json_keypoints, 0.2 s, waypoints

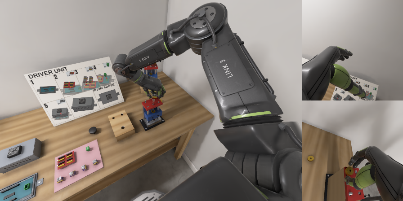R 467 -263 180, -5 -12 -99, -43 -90 13, 30, tips 15 24 124, 23 68 125, 6 69 125, -10 40 66, -21 39 60. L 398 194 608, 65 -64 -41, -76 -54 -37, 96, tips 15 12 123, 21 -106 124, 4 -106 125, -13 -107 122, -28 -104 102. Base. Head -29 45. Camera 94 -38 583, 62 -34 -71, -48 -88 0
{"right": {"points": [473.0, -248.8, 299.2, 477.3, -240.4, 177.0, 456.0, -284.9, 183.3], "thumb": [15.5, 24.0, 124.4], "index": [23.4, 68.4, 125.2], "middle": [6.3, 69.0, 125.3], "ring": [-9.7, 40.1, 66.0], "little": [-21.5, 38.9, 59.5]}, "left": {"points": [319.5, 270.5, 657.1, 353.7, 162.9, 586.3, 441.7, 225.2, 629.1], "thumb": [15.0, 12.0, 123.1], "index": [21.1, -105.7, 124.2], "middle": [4.0, -106.2, 125.3], "ring": [-12.6, -106.9, 121.5], "little": [-28.2, -104.4, 102.2]}, "base": [0.0, 0.0, 0.000], "head": [-0.500, 0.787]}

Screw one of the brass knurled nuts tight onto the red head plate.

{"right": {"points": [473.5, -248.9, 294.4, 477.8, -240.4, 172.2, 456.6, -285.0, 178.5], "thumb": [15.4, 24.1, 124.4], "index": [23.4, 68.3, 125.2], "middle": [6.2, 69.1, 125.2], "ring": [-9.7, 40.2, 65.4], "little": [-21.2, 38.7, 58.9]}, "left": {"points": [319.8, 270.3, 657.3, 353.9, 162.8, 586.3, 441.9, 225.0, 629.2]}, "base": [0.0, 0.1, 0.000]}
